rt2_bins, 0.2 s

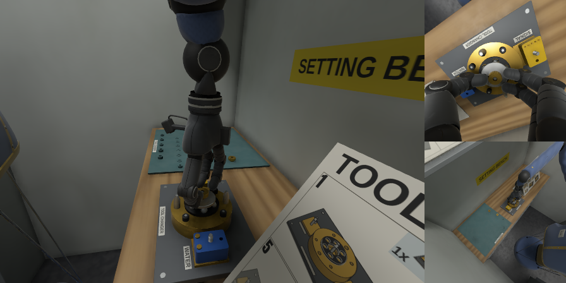R 561 -351 74, 0 0 -100, 77 63 0, 26, tips 0 -25 158, 15 24 161, -15 23 160. Camera 394 -649 328, 49 79 -37, 86 -51 5

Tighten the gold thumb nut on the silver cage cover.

0 128 127 128 129 128 202 210 128 128 128 128 128 128 128 128 128
